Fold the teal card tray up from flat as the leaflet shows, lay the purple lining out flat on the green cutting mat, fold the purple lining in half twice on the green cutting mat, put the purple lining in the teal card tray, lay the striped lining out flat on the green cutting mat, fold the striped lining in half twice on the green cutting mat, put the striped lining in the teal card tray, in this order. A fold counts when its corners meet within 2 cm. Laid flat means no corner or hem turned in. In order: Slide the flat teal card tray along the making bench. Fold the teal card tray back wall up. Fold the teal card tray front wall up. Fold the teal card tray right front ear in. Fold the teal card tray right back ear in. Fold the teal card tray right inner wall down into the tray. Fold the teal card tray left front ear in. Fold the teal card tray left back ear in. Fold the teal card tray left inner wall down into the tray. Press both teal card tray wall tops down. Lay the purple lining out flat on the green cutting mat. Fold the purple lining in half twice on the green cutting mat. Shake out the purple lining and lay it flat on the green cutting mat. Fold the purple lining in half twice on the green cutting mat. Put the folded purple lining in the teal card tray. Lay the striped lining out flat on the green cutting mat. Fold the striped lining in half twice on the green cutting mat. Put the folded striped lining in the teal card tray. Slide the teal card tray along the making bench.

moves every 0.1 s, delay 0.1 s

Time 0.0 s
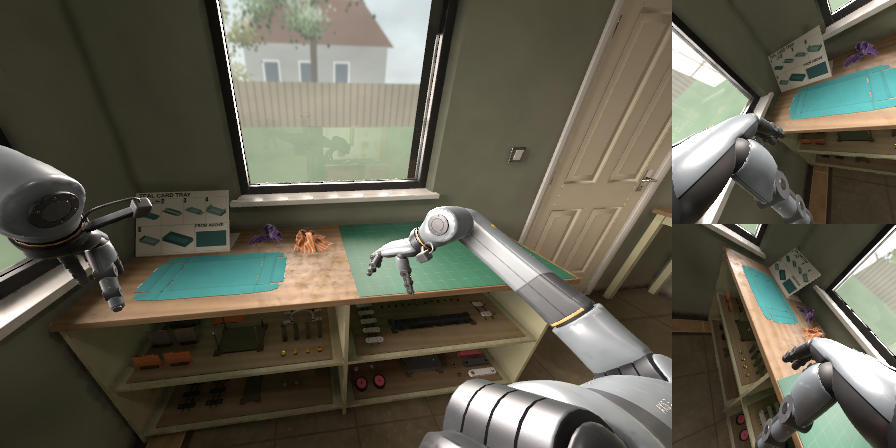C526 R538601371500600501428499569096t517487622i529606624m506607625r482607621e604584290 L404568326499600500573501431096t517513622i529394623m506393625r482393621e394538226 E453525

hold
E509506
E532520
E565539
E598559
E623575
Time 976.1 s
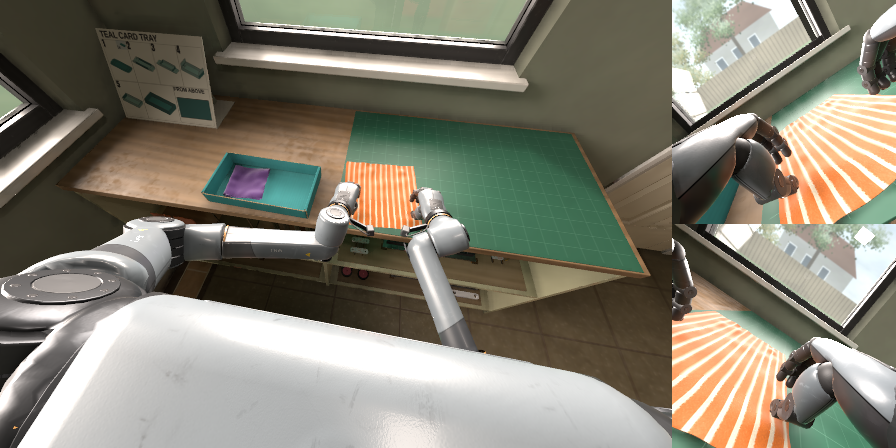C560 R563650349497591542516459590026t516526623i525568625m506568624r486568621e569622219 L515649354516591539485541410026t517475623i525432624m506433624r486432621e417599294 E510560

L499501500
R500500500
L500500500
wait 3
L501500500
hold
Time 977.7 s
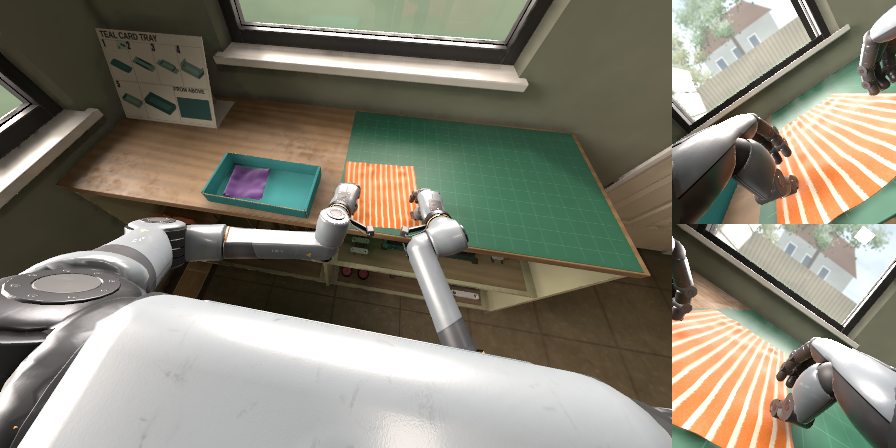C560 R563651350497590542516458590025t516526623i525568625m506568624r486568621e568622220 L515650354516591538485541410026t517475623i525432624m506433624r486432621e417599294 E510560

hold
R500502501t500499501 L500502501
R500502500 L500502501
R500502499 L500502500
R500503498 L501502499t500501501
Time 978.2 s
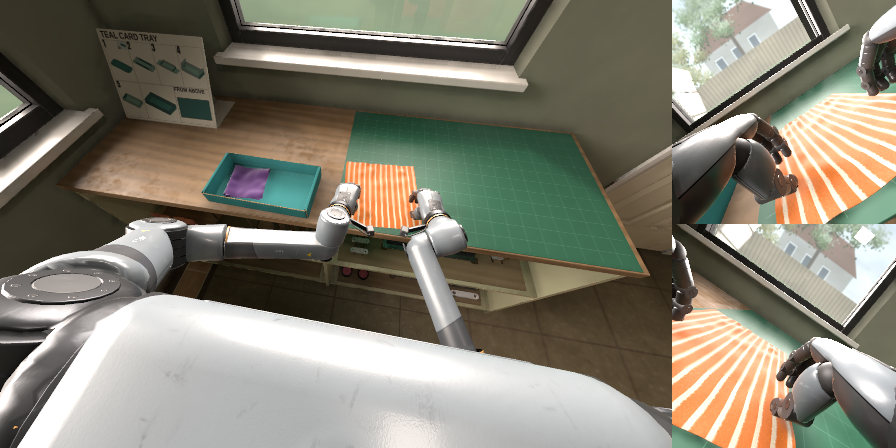C560 R563651350497590543516458590024t517527623i525568625m506568624r486568621e568622220 L515650355516591539485541410025t517474623i525432624m506433624r486432621e417599294 E510560

R500503498t500497501 L501502498
R501503497t500495501 L501502497t500502501
R501503496 L501503497t500504501
R501503496t500493501 L501503497
R500504496 L500503497t500506501
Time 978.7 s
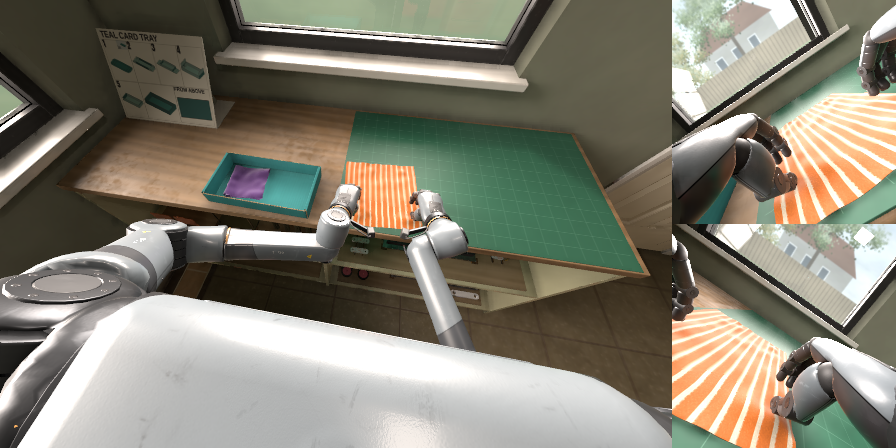C560 R563651348497590543516458589022t518529623i525568625m506568624r486568621e568622219 L515651353516591539485541410022t517471623i525432624m506433624r486432621e418600294 E510560

R500504496t499492501 L501503497t500507501
R500505495 L501503497t500508501
R501505495t499491501 L501503496
R501505495t498490501 L500503496t500509501
R501505495t498489501 L500504496
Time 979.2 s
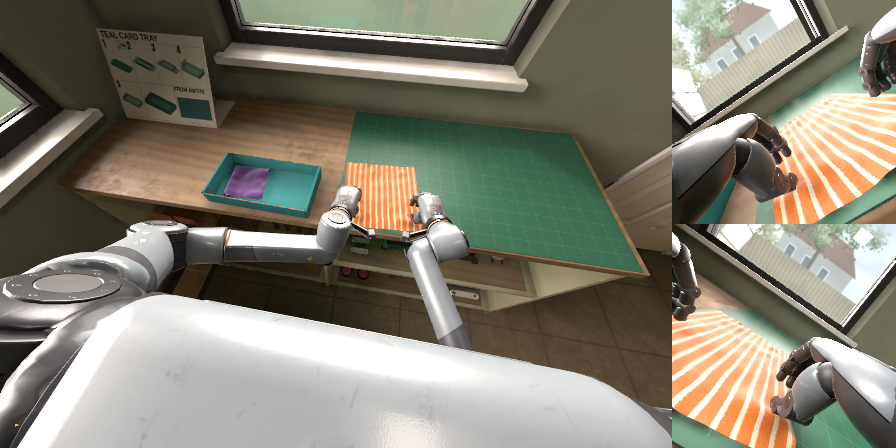C560 R564651347497590543516458589022t518529623i525568625m506568624r486568621e568622217 L516651352517591539485541410023t517472623i525432624m506433624r486432621e418600293 E510560

R501505495t498488501 L500504496t499509501
R501505494t498488501 L501504496t499510501
R501506494t498488501 L501505496
R501506495 L501505496t499510501
R501506495t497488502 L500504496
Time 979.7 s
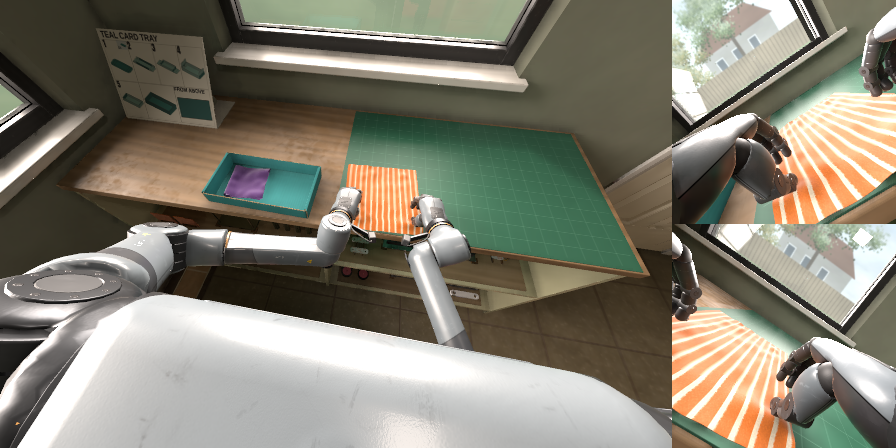C560 R564651344497590543516458589024t518528623i525568625m506568624r486568621e568622214 L516651350516591539485541410024t517472623i525432624m506433624r486432621e418601293 E510560

R501506494t497487502 L500504496t499511502
R501506494 L501505496t499511502
R501507494 L501505496
R501507494t498487502 L501505495t499512502
R501507494t498486502 L500505496t499513502
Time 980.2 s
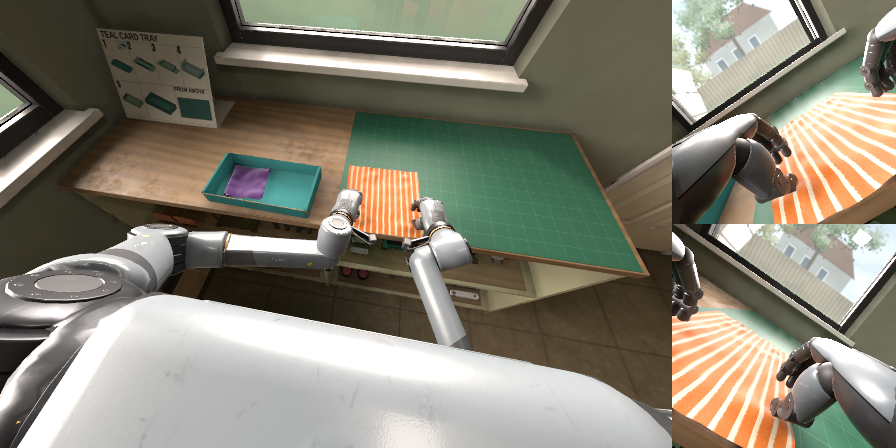C560 R564651342497590543516458589024t517527623i525568625m506568624r486568621e568621212 L516651349517591539485541410024t517473623i525432624m506433624r486432621e417601292 E510560

R501507494 L500505496
R501507494 L500505496
R501507495t498485501 L500505496t499513501
R501507495 L500505496
R502507495 L500506497
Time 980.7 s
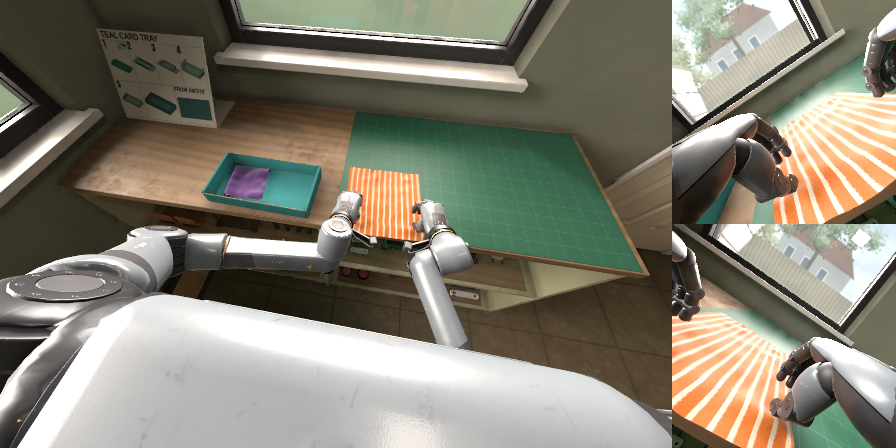C560 R564651339497590543516458589025t517526624i525568625m506568624r486568621e568621209 L516650347517591539485541410025t517474624i525432624m506433624r486432621e417602291 E510560

R502507495 L500505497
R501507495 L501505496
R501507495
R501507496 L500505497t500512501
R501507497
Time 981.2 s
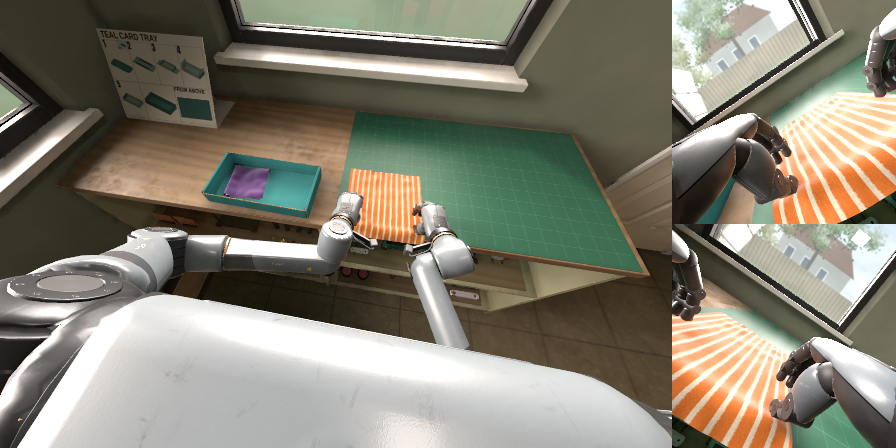C560 R564651337497590543516458589026t517525623i525568625m506568624r486568621e568620207 L517650345517591539485541410027t517475624i525432624m506433624r486432621e417602291 E510560

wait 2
Lt499510501
hold
R501506499 L500504500
R502504499 L500502500
R502501500 L500500500
R501498499 L500497500t500508501
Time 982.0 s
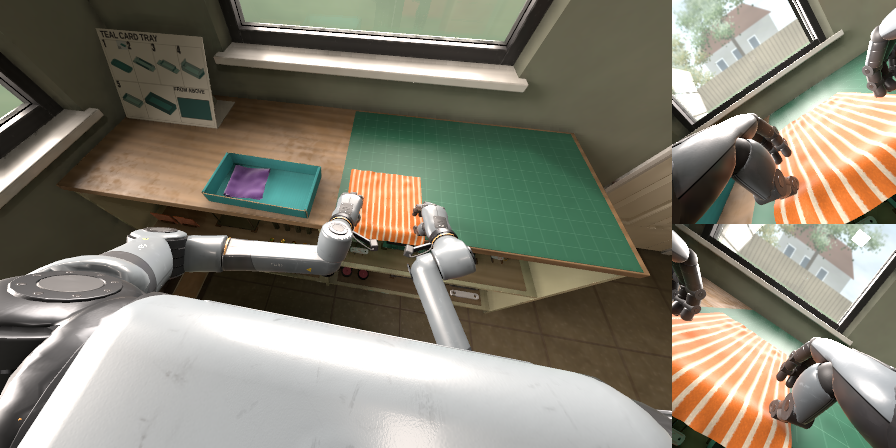C560 R564651337497590543516458589028t517524624i525568625m506568624r486568621e568620207 L517650345517591539485541410028t517477624i525432624m506433624r486432621e417602290 E510560

R500495499t498491501 L500494500t500505501
R500492499t498496501 L500490500t500501500
R500491500t500504500 L500489499t500494499
Rt502510499 Lt500492499
Rt502511499 Lt500493499
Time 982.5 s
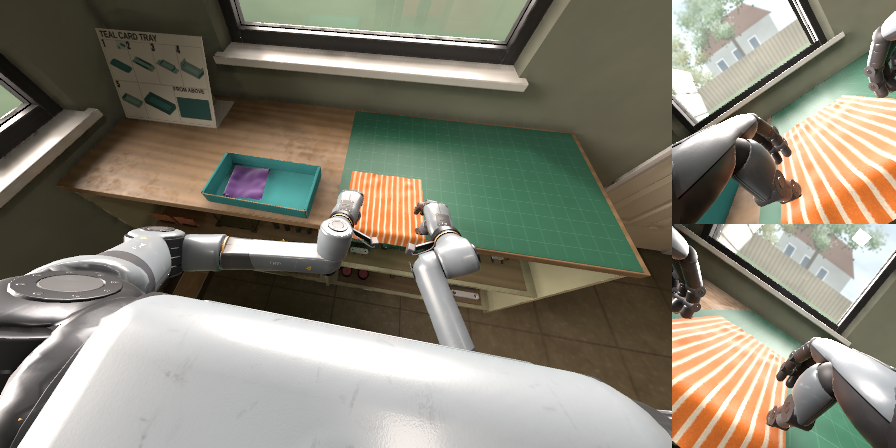C560 R564647336497591542516459590037t515514625i525568625m506568624r486568621e569620206 L516646344516591538485541410033t516482624i525432624m506433624r486432621e416601290 E510560

hold
hold
Lt500499500
Rt500498500i500503500m500502500r500503500 L500500500t500503500i500496500m500496500r500496500
R500496498t500492500i501508500m500508500r499509500 L499496499t500508500i501491500m500490500r499490500
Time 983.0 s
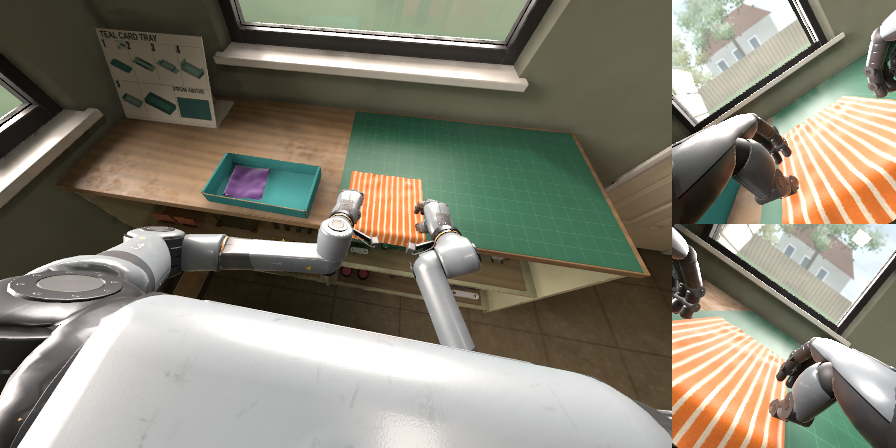C560 R564647336497591542516458590026t517525624i525568625m506568624r486568621e569620206 L516646344516591538485541410027t517475624i525432624m506432624r486432621e416601290 E510560

R500493497t500490500i501510500m500510500r499510500 L499493497t500509500i501491500m500490500r499490500
R500494496501500500500 L499494496501500500500
R500497495502500500500 L499497496503500500500i500497500
R500498494504500500500 L498498494504500499500
R499498492506499499500 L497498493506500499500e496499497
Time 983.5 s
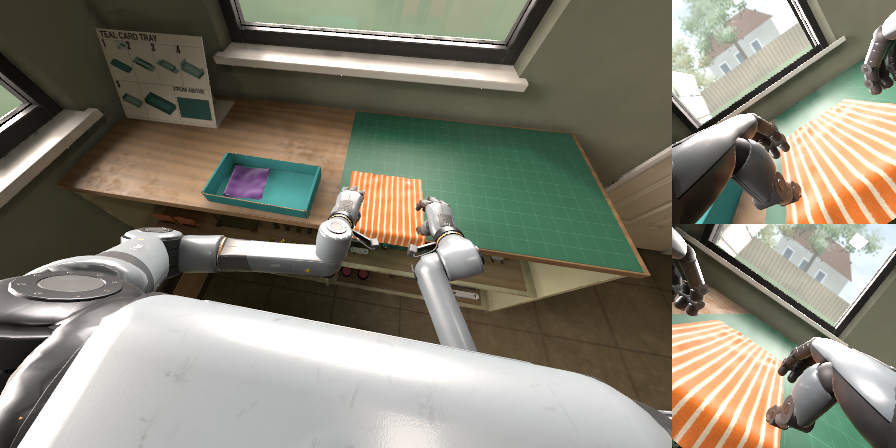C560 R564645334497590544516457589046t516515624i526578625m506578624r485578621e569619204 L516643343517590541485543411046t516484624i526422624m506422624r485422621e415601290 E510560

R500498490507499499500 L497498492507500498500
R500497490508500500500 L497498491508500498500
R500497490508500500500 L496499489508501498500
R500497489508499499500 L496498490508501498500
R500497489509499499500 L496498490508501498500
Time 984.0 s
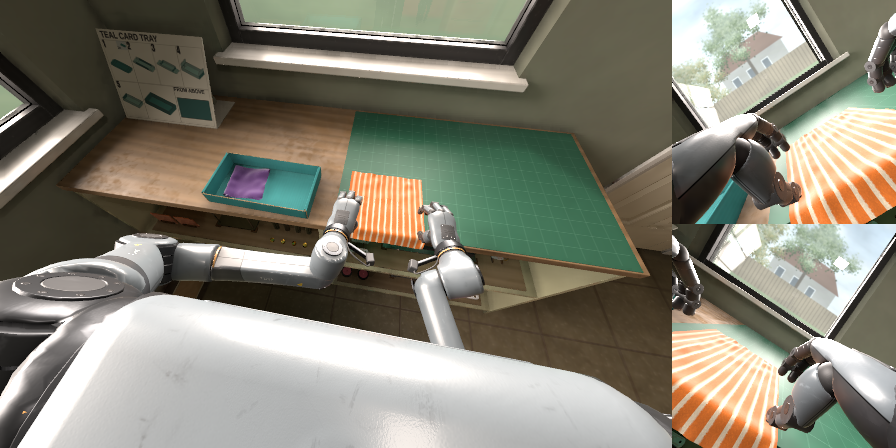C560 R564643330498583556514445582047t516515624i526578625m506579624r485578621e562617196 L514642338520583553486556418046t516485624i526422624m506422624r485421621e413602287 E510560

R501497489509500500500 L496498490508500498500
R500498489508500500500 L496498490508500498500
R500499489508499499500 L496498490508501498500
R500502490508499499500 L496501490508501498500
R500504490508499499500 L497503490508500498500
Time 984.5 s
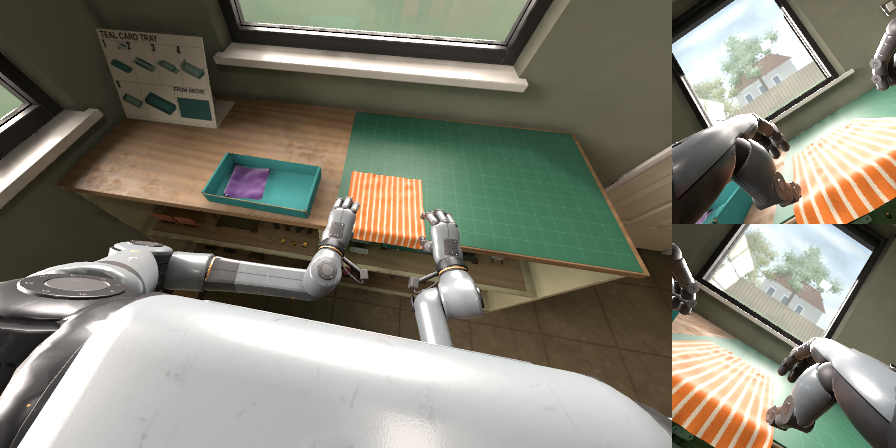C560 R564642324498572570512431571047t516515624i526578625m506579624r485578621e550613188 L512641332524572566488569429046t516485624i526422624m506422624r485421621e410603283 E510560

R500505490508499500500 L497505490508500498500
R499507490508499500500 L497506490508501498500
R499508490508499500500 L498507491508501498500
R500508490508499499500 L498509491508501498500
R500509490508500499500 L497510490508501498500e504503500
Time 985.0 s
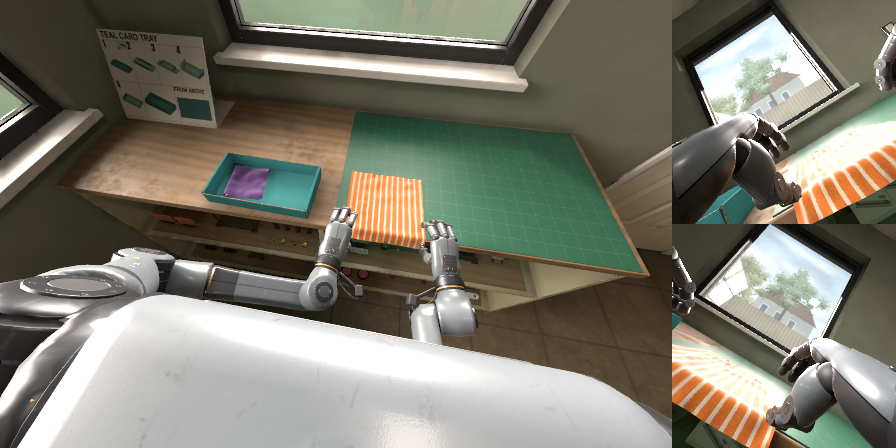C560 R564644319497561579510422561047t516515624i526578625m506579624r485578621e543610186 L511643328527561575490579439046t516485624i526422624m506422624r485421621e410605280 E510560

R500510490508500499500e495499500 L497510490508501498500
R499511492508499499500 L497511492508501498500
R499513493508499499500 L498513493508501498500
R499515494508500500500e505504505 L499515494508501498500
R499516495508500499500 L499516495508500499500
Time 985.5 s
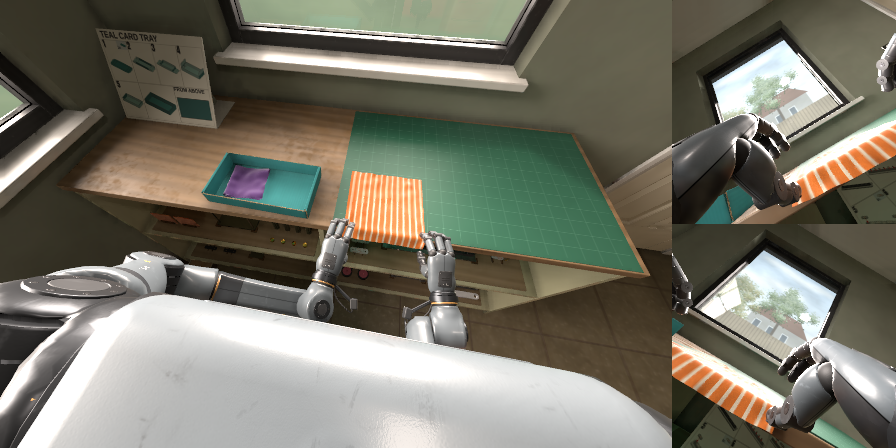C560 R563650315498548587509413549047t516515624i526578625m506579624r485578621e540610187 L509649323530548583492588452046t516485624i526422624m506422624r485421621e413607279 E510560

R500516496507500499500e511506506 L499516497507500499500
R500514498506500499500 L499514498506500499500
R500511498505500499500e510505505 L500511498504500499500
R501508499503500499500 L499509498503500500500
R500505499 L500505499
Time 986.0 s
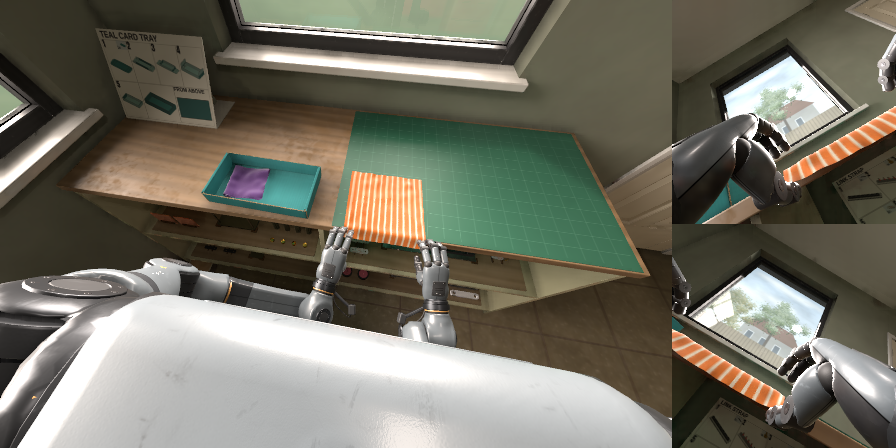C560 R563657313499538593507408538047t516515624i526578625m506579624r485578621e545613190 L509656322531537587494593463046t516485624i526422624m506422624r485421621e419611277 E510560

L500502500
hold
R500500500
hold
R501500502e505501500 L500500502
R501500503 L500500503
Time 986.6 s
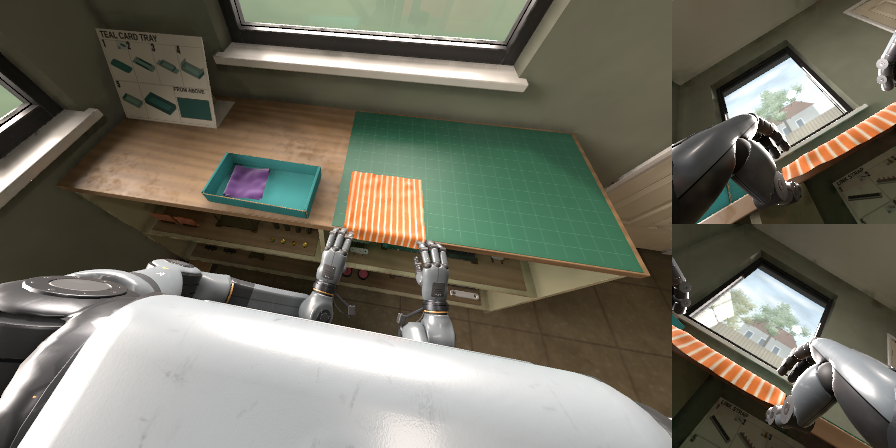C560 R564658313499538593507408538047t516515624i526578625m506579624r485578621e546614190 L509657322531537588494593464046t516485624i526422624m506422624r485421621e420612277 E510560

R501500504e507502502 L500500505
R501500505 L500500506
R502500506 L500500506
R502501506e506503503 L500500505
R501501505 L500500505
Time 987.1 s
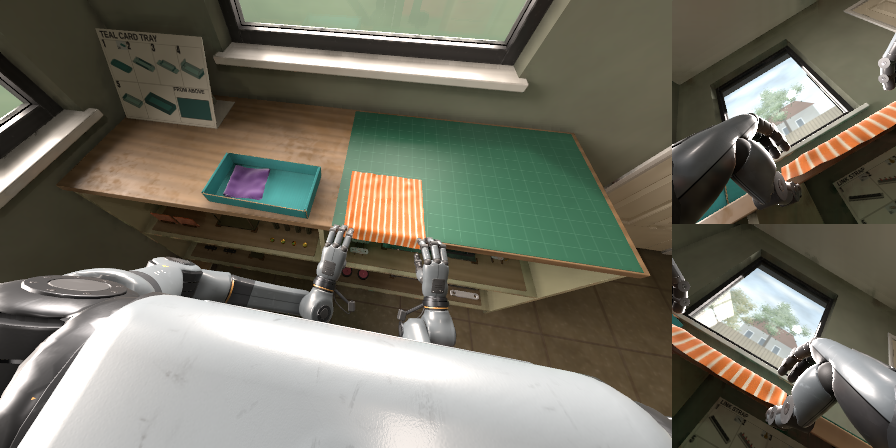C560 R564658316499537593507408537047t516515624i526578625m506579624r485578621e549615191 L509657325531537588494593464046t516485624i526422624m506422624r485421621e420611278 E510560

R501501505 L500500505
R501501505 L500500505
R501500506e506502504 L500501505
R501500506 L500501506
R502500506 L501500506
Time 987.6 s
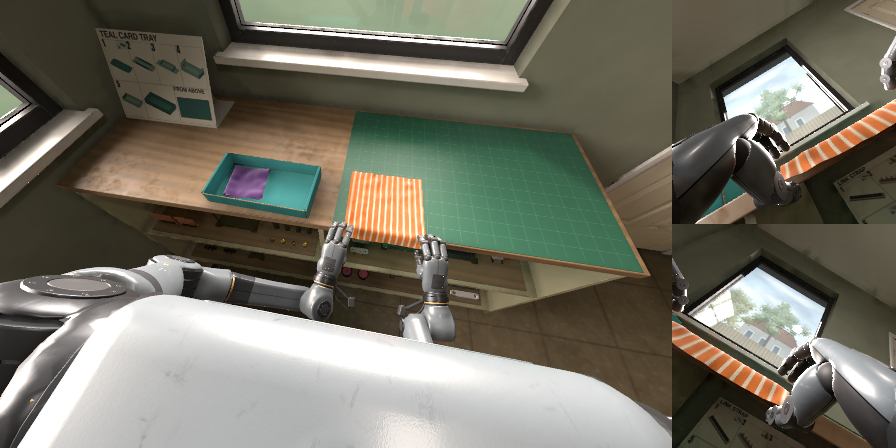C560 R565658319499537593507407537047t516515624i526578625m506579624r485578621e552616193 L509657328531537588494593463046t516485624i526422624m506422624r485421621e421611279 E510560

R502501505 L501500505
R501500505e507502503 L501500505
R501499505 L501499505
R502499505 L501498505
R502499504e506501503 L500499505
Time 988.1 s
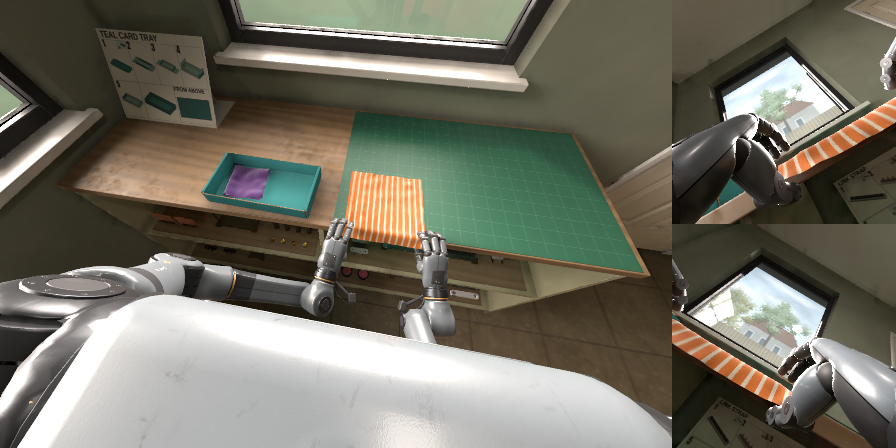C560 R566658322498537593507407537047t516515624i526578625m506579624r485578621e554617195 L509657330531537588493593464046t516485624i526422624m506422624r485421621e421611280 E510560

R501499504 L500499504
Re507500500 L500498502
R500498501 L500498501
R500496500e507499498 L500497500
R500496500 L500496500
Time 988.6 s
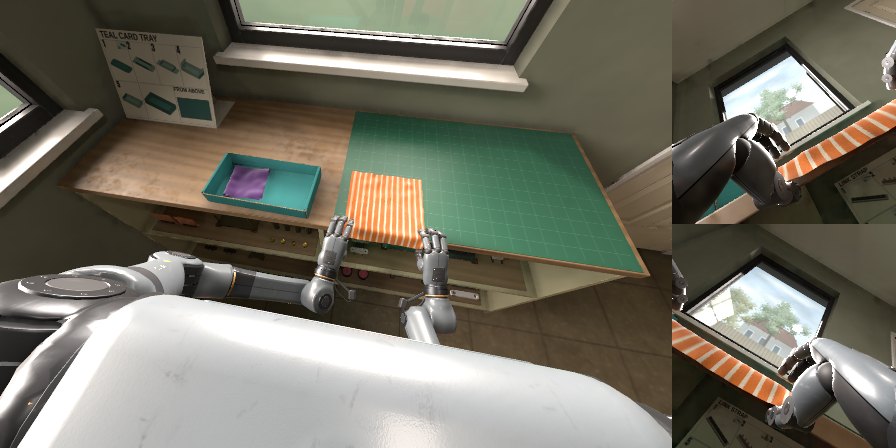C560 R566657323499538593507408538048t516514624i526578625m506579624r485578621e558617195 L509656332531537588494593464046t516485624i526422624m506422624r485421621e421610281 E510560

R500496499e506499497 L500496499
R499495499t501502499 L500496498
R499495498e506498496 L499495498
R500495497t500501500 L499495498
R500495497 L500495497
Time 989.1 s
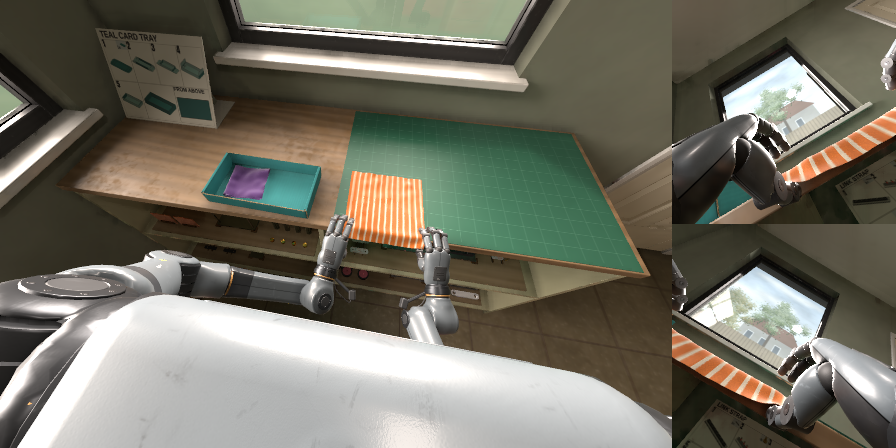C560 R566655322498538593507408538046t517516623i526578625m506579624r485578621e560616194 L509654331531537588493593463046t516485624i526422624m506422624r485421621e420610281 E510560

R500495498t500499500 L500494497
R500495498 L500494498
R500495498 L499495498
R500495499 L500496499
R499495499 L500496499
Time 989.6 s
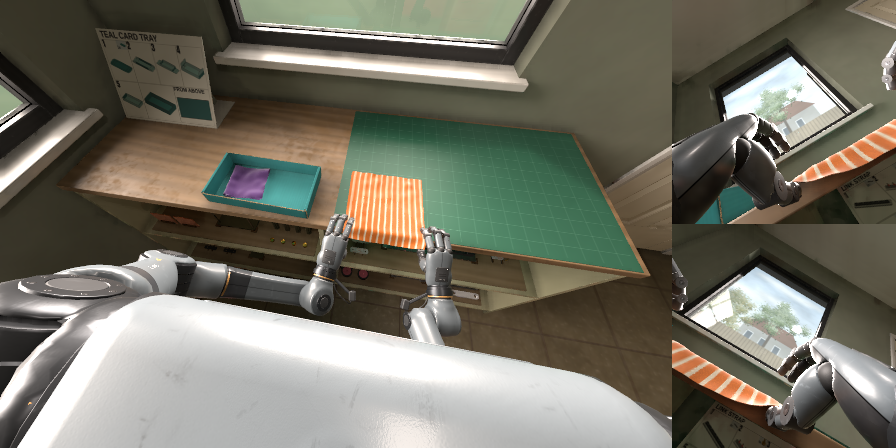C560 R566652321499538593507408538047t517515623i526578625m506579624r485578621e560615192 L509651330531537588493593463046t516485624i526422624m506422624r485421621e418609281 E510560

R500496500 L500496501
R500496502 L500497502
R500497503 L501497502
R500498503 L501498502
R501499502e505500501 L500498503
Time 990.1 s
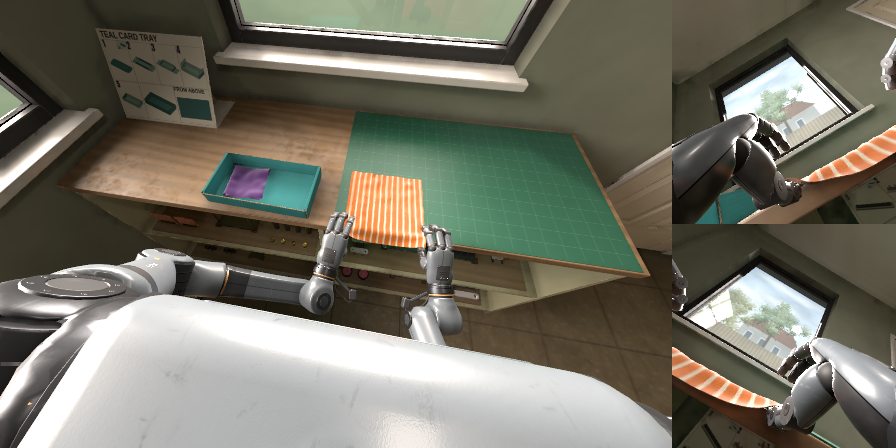C560 R566650322499538593507408538047t517515623i526578625m506579624r485578621e560615191 L509649331531537588494593463046t516485624i526422624m506422624r485421621e417608281 E510560

R501499502
hold
L500500501
hold
L500500500
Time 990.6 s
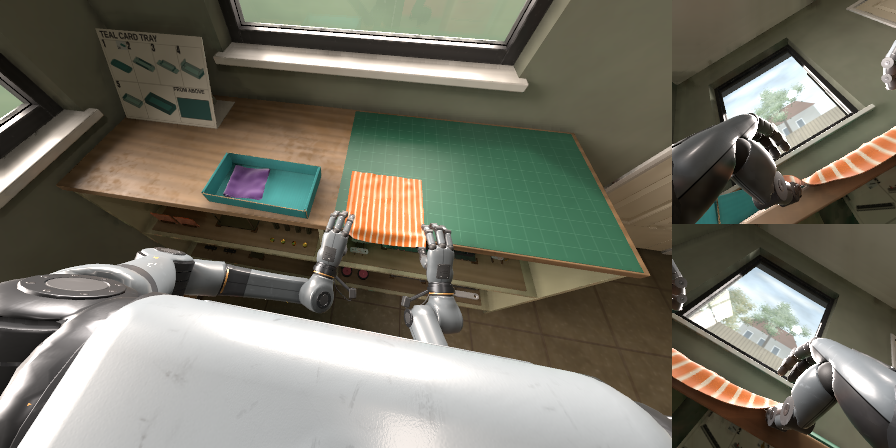C560 R566650323499537593507408537047t517515623i526578625m506579624r485578621e561615191 L509649332531537588494593463046t516485624i526422624m506422624r485421621e417608282 E510560

Rt500503500i500497500m500497500r500497500 Lt500496500i500502500m500502500r500503500
Rt500505500i500495500m500495500r500495500 Lt500494500i500504500m500504500r500505500
R499500499i500495500r500495500 L501500499i500504500m500504500
Rt500504500i499494500m500495500r501494500 Lt500495500i500505500m500504500r500505500
Rt500504500i499494500m500495500r501494500 Lt500496500i500504500m500504500r500505500
Ri499494500m500495500r501494500 Lt500496500i500504500m500504500r500505500
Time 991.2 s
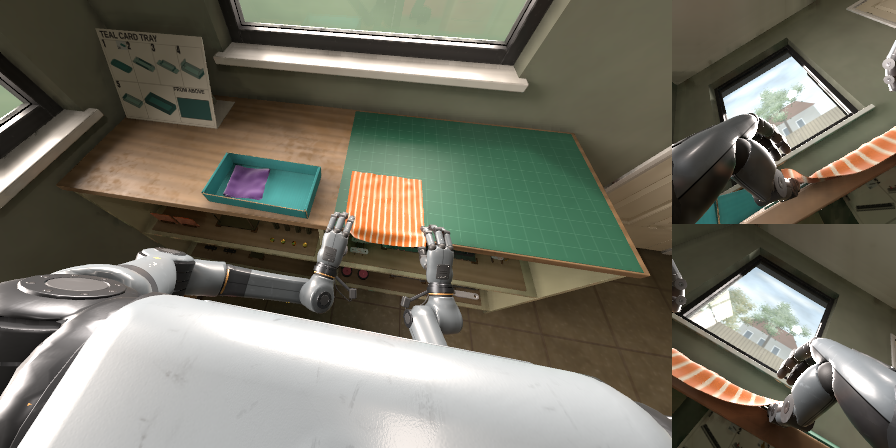C560 R566650322499538593507408538035t517520623i526572625m506572624r485572621e561615191 L509649331531537588494593464035t516478624i526427624m506427624r485427621e417608282 E510560

Rt500504500i499494500m500495500r501494500 Lt500496500i500504500m500504500r500505500
Rt500504500i499494500m500495500r501494499 Lt500496500i500504500m500504500r500505500
Rt500505500i499494500m500495500r501494499 Lt500496500i500504500m500504500r500505500
Rt500506500i499494500m500495500r501494500 Lt500496500i500504500m500504500r500505500
Rt500506500i499494500m500495500 Lt500496500i500504500m500504500r500505500
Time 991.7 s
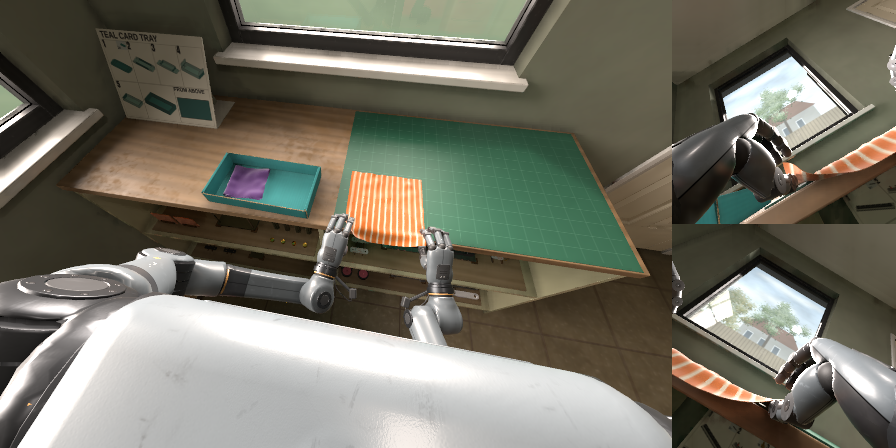C560 R566650322499538593507408538023t517524624i525562625m506565624r486562621e561615191 L509649331531537588494593464023t517473624i525433624m506433624r486435621e417608282 E510560

Rt500505500i499494500m500495500r500495500 Lt500495500i500504500m500504500r500505500
R500500500t500505500i499493500m500495500r501494500 Lt500495500i500504500m500504500r500505500
Rt500505500i499493499m500495500 Lt500495500i500504500m500504500r500505500
Rt500505500i499493499m500495500r500495500 Lt500495500i500504500m500504500r500505500
Rt500505500i499494499m500495500r501494500 Lt500495500i500504500m500504500r500505500
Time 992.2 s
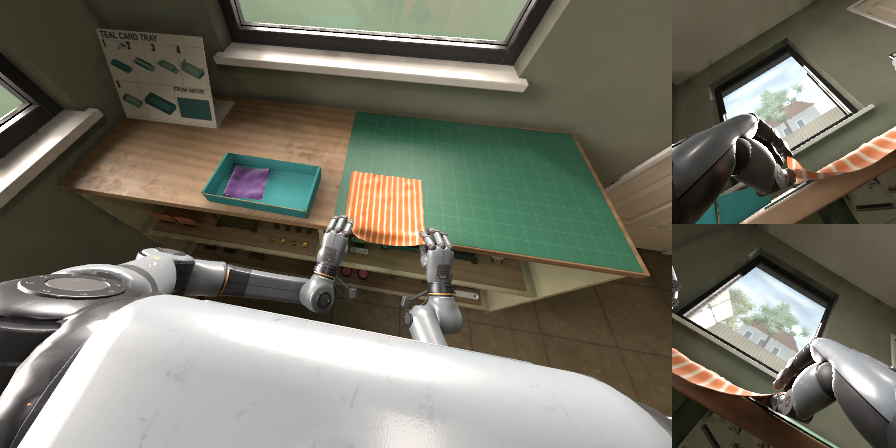C560 R566650322499538593507408538005t517532624i524551625m506556625r487554621e561615191 L509649331531537588494593464009t517465624i525439625m506440624r487443621e417608282 E510560

Rt500506500m500495500r501494500 Lt500495500i500505500m500504500r500505500
Rt500506500m500495500 Lt500495500i500505500m500504500r500506500
Rt500507500m500495500 Lt500495500i500505500m500504500r501506500
Rt500508499m500495499 Lt500495500i500505500m500505500
Rt500506498i500497499m500499499 Lt500494500i500505500m500505500
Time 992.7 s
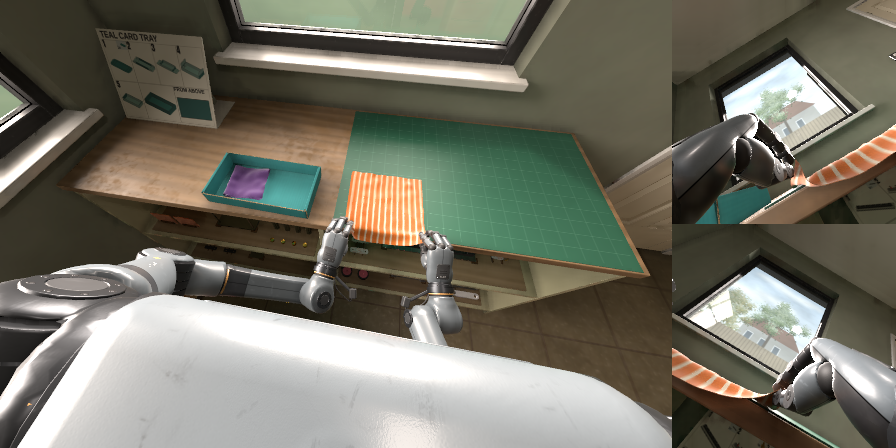C560 R566650322499538593507408538000t517536625i524550625m506550625r487548621e561615191 L509649331531537588494593464000t517458624i524446625m506446624r487452621e417608282 E510560

Rt501511497i499494498m500497499 Li499506499m500505500
Rt502516495i499491497m500496498 Li499506499m500505500
Rt502517495 Lt501494498i500504499m500501499
Lt501489497i499507498m500502499
Lt502484495i499509497m500503498
Lt502483494i499510496m500505498
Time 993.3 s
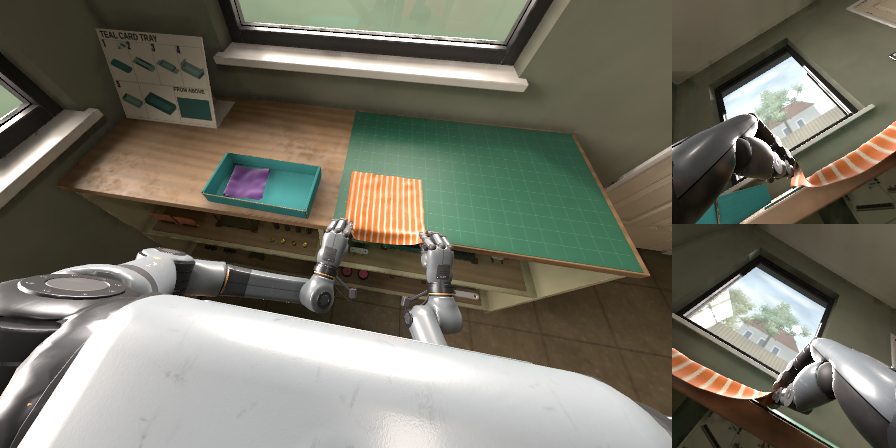C560 R566650322499538593507408538000t517538625i524550625m506549625r487548621e561615191 L509649331531537588494593464000t516458625i524448625m506449625r487452621e417608282 E510560

Ri499490496
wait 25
L500501500
R499500500 L500501499
hold
R499500499 L501500499
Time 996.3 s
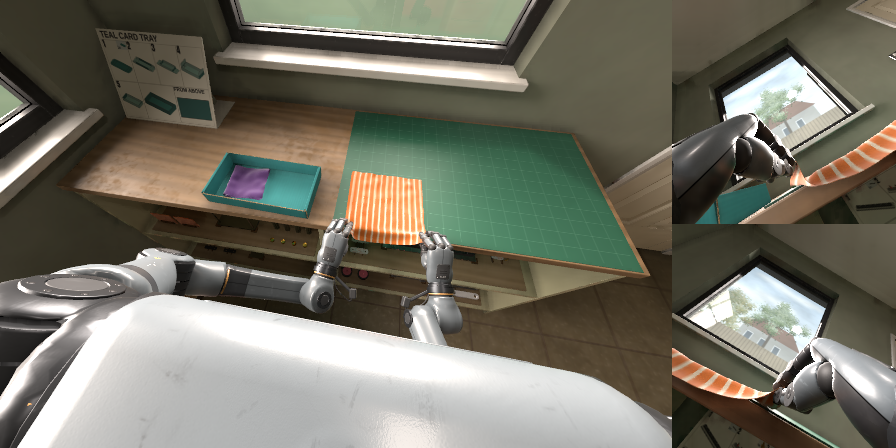C560 R566650322499538593507408538000t517538625i524550625m506549625r487548621e561615191 L509649331531537588493593464000t515456624i524448625m506449625r487452621e417608282 E510560

hold
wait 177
Li499509497m500504498
L499501500t502494498i500502499m500498499r499493501
L499501499t501511500i501487501m500488500r498480502
L498501498t501523500i502478500m500479500r498473501
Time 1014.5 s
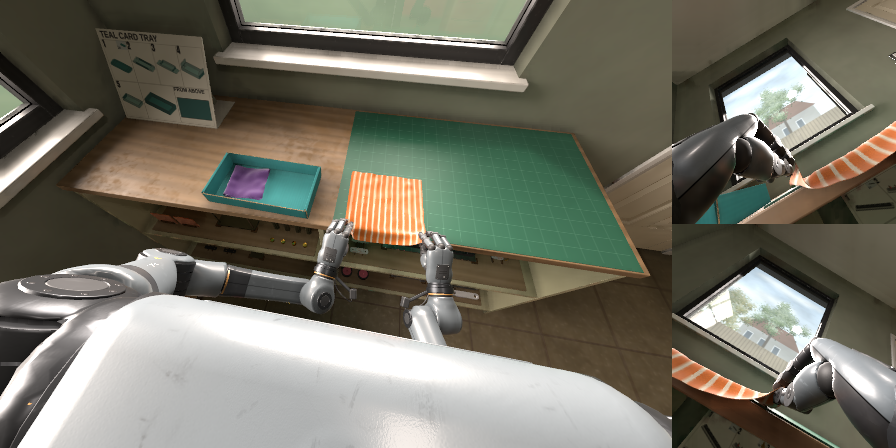C560 R565650322499538593507408538000t517538625i524550625m506549625r487548621e560615191 L510650331531537588494593464000t516456624i524448625m506448625r487451621e418608281 E510560

L498502498t501525499i502476499m500477500r498480500
L499503499t500521499r499491498
L500503499t500511499i501492499m500492499r499493498
L500503499m500497500
L500504500
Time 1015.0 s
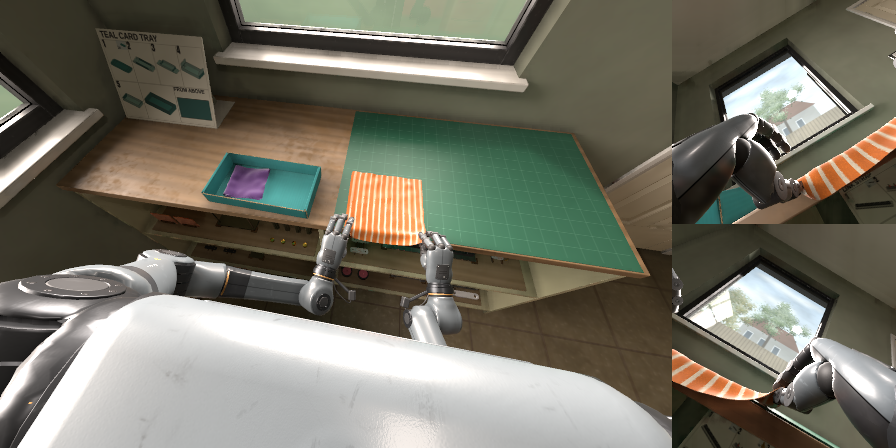C560 R565650322499538593507408538000t517538625i524550625m506549625r487548621e560615191 L509651330531537588494593464045t517484623i526422625m506422624r485424621e418609281 E510560

L500505500r500499500
L500506500
L500506500
L500505500
L501505500
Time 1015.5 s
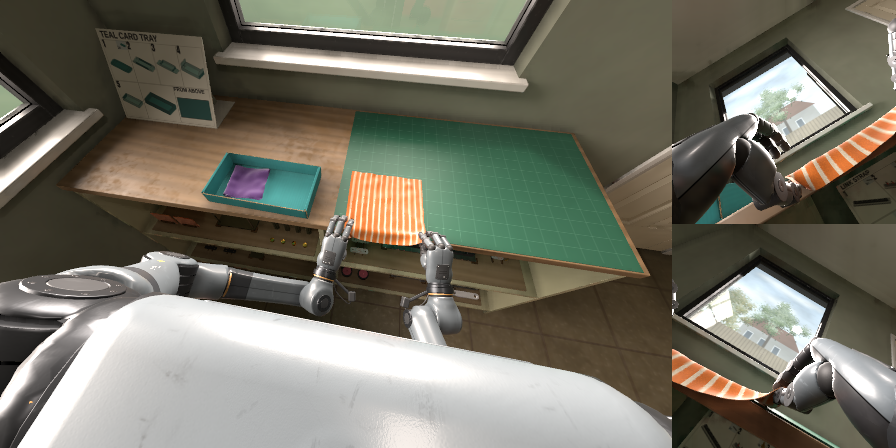C560 R565650322499538593507408538000t517538625i524550625m506549625r487548621e560615191 L509654330531537588494593464047t517485623i526422625m506422625r485421621e419610280 E510560

L501506501
L501506501
L501505501
L501505501
L502504501
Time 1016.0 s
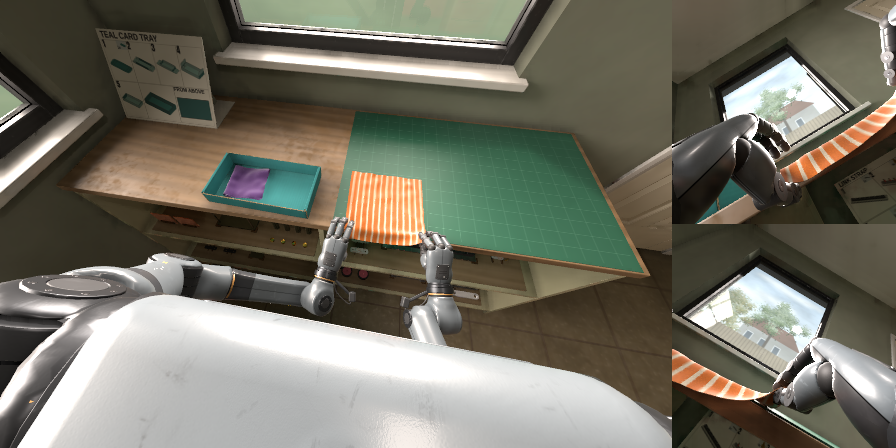C560 R565650322499538593507408538000t517538625i524550625m506549625r487548621e560615191 L509657331531537588494593464047t517485623i526422625m506422625r485421621e421611280 E510560

L504503501
L504501502
L504499502
L503499501
L503500500
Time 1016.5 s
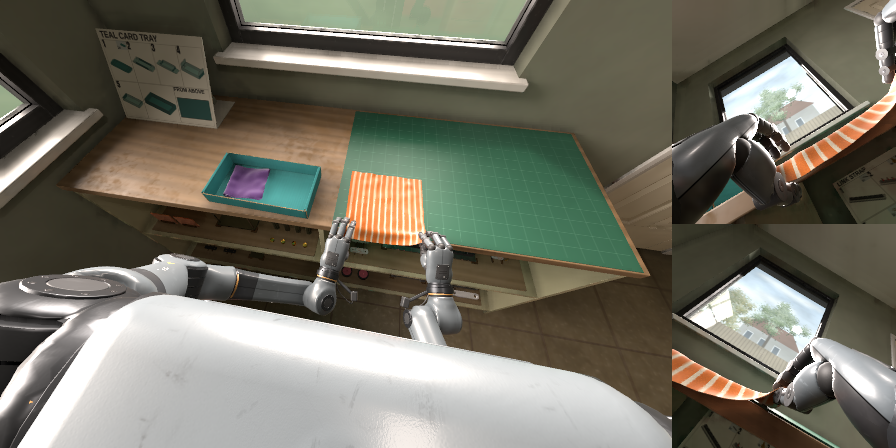C560 R565650322499538593507408538000t517538625i524550625m506549625r487548621e560615191 L511658331531537588494593464047t517485623i526422625m506422625r485421621e423612280 E510560

hold
hold
hold
L500499500
L500498501
L500497501
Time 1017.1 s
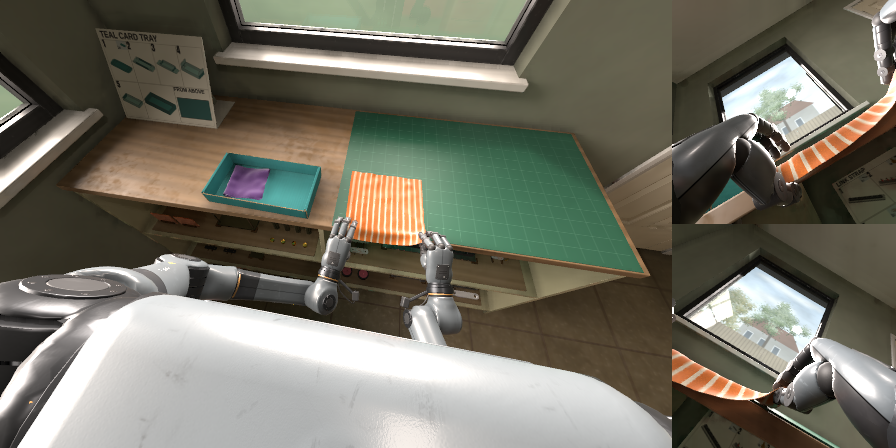C560 R565650322499538593507408538000t517538625i524550625m506549625r487548621e560615191 L512658331531537588494593464047t517485623i526422625m506422625r485421621e423612280 E510560

L500496500
L499495500
L499496499
L499496498
L500495498e498498503
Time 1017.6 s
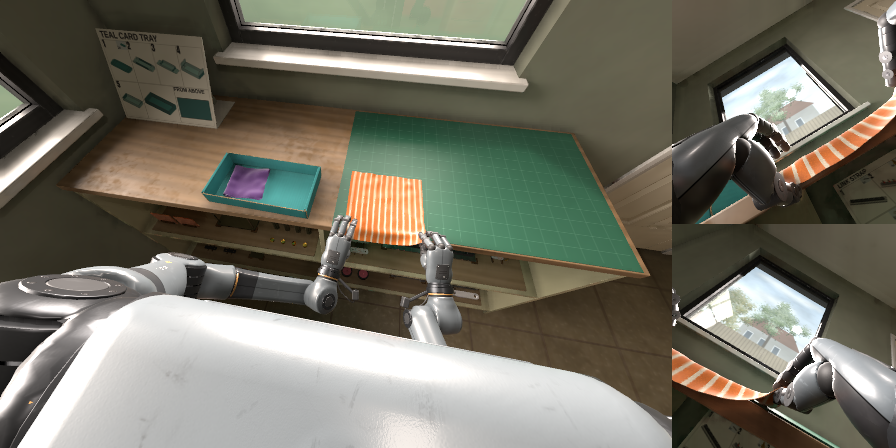C560 R565650322499538593507408538000t517538625i524550625m506549625r487548621e560615191 L512656332531537588493593463047t517485623i526422625m506422625r485421621e422611280 E510560

L499495498
L499495497
L499495497
L500495498
L500495498
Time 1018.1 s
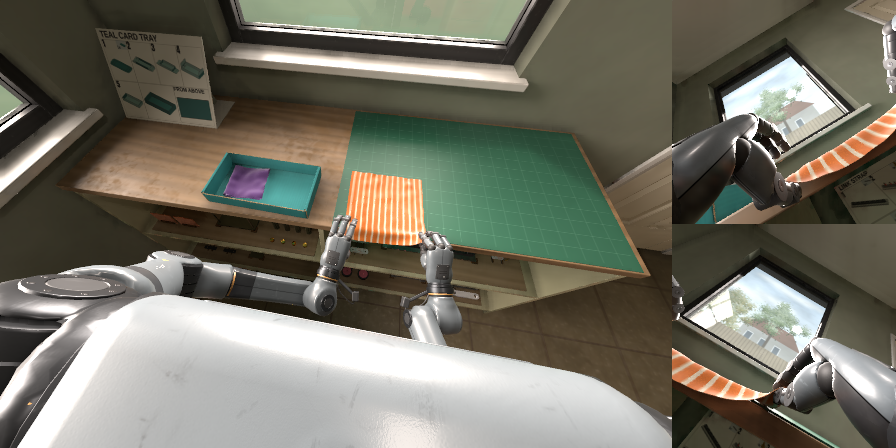C560 R565650322499538593507408538000t517538625i524550625m506549625r487548621e560615191 L511653330531537588493593463047t517485623i526422625m506422625r485421621e421610281 E510560

L500496499
L500496500
L500496501
L500498502
L500499502
